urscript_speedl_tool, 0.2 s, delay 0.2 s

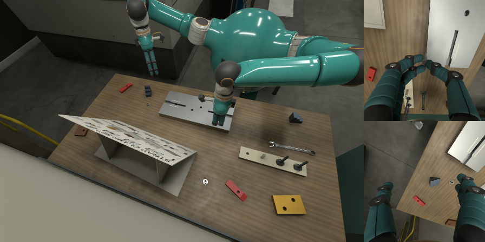R -192 499 667, 0 100 0, 20 0 -98, 126, tips 0 -75 146, 12 74 147, -12 74 147. L 98 555 351, 0 100 0, 34 0 94, 0, tips 0 9 145, 12 -10 147, -12 -4 145. Base. Camera 660, -8 84 54, 100 9 0

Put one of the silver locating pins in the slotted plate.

speedl(in_tool([0.000, 0.000, 0.000, 0.00, 0.00, 0.00]), a=5) # right
rq_move(0) # right
set_thumb([0.000, 0.000, 0.000]) # right
set_index([0.000, 0.000, 0.000]) # right
set_middle([0.000, 0.000, 0.000]) # right
speedl(in_tool([0.212, 0.106, 0.006, 0.00, 0.00, 0.00]), a=5) # left
rq_move(255) # left
set_thumb([0.000, 0.000, 0.000]) # left
set_index([0.000, 0.000, 0.000]) # left
set_middle([0.000, 0.000, 0.000]) # left
set_base([0.000, 0.000, 0.00])
